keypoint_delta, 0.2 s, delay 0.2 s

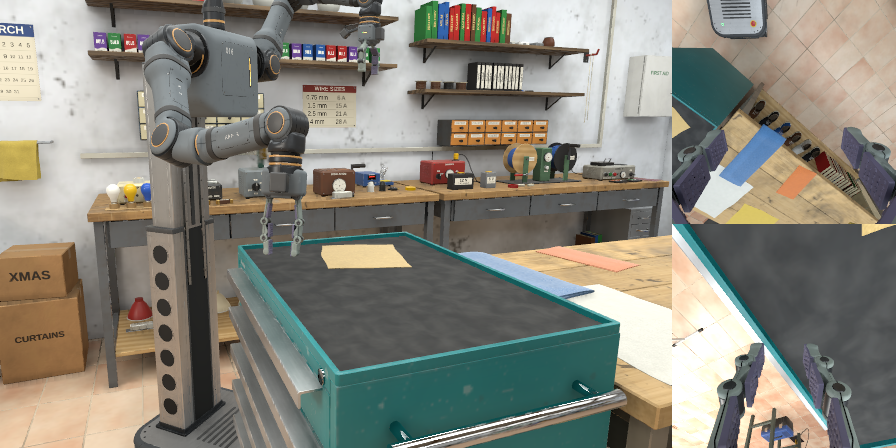R -103 236 942, -5 99 -15, 99 2 -17, 40. L 105 -147 1710, 0 100 0, 41 0 91, 106. Camera 1268, 0 20 98, 100 0 0

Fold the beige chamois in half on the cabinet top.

R571502579496501509518501522 L499500501501500499501499499
